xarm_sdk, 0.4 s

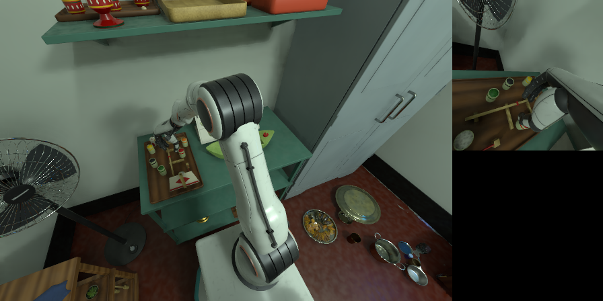R 670 203 123, 0 -1 -100, 69 72 -1, 41, tips 21 36 176, 34 97 179, 9 98 178, -14 57 94, -30 55 85. Base. Camera 15 130 788, 61 -23 -76, -35 -94 0
arm.set_servo_cartesian([669.6, 202.7, 123.1, -179.3, 0.3, 136.2])
arm.set_gripper_position(253)
arm.move_thumb(21.1, 35.5, 176.3)
arm.move_index(33.9, 97.3, 178.5)
arm.move_middle(9.1, 97.7, 178.1)
arm.move_ring(-14.0, 57.0, 93.7)
arm.move_little(-29.9, 55.2, 84.8)
base.move(0.0, 0.0, 0.0)

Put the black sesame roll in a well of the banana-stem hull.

arm.set_servo_cartesian([671.7, 285.7, 123.8, -179.7, 0.1, 141.3])
arm.move_thumb(21.0, 35.6, 176.3)
arm.move_index(33.9, 97.2, 178.6)
arm.move_middle(8.6, 97.2, 177.9)
arm.move_ring(-14.1, 56.9, 93.8)
arm.move_little(-29.7, 55.2, 84.8)
base.move(0.1, -0.1, 0.0)
